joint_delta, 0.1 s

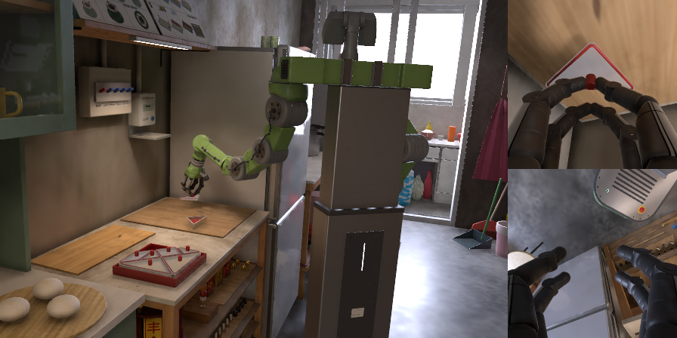R joints -12 -48 67 99 71 -160 -35, 326 -146 109, 0 0 -100, -46 89 0, 60, tips 18 -38 147, 18 37 147, -18 37 147, -18 -38 147. L joints 23 26 19 61 146 103 64, 641 439 83, 31 16 -94, -48 88 -1, 6, tips 19 9 145, 18 -14 146, -18 -6 146, -18 3 146. Torso joints 708. Base. Camera -1365 758 616, 94 -29 -20, -29 -96 5

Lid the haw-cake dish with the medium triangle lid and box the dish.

R500502499499499500500501t500500500i500500500m500500500r500500500 L548432547545554557236494t500472482i500542471m500541468r500459466 B500500500
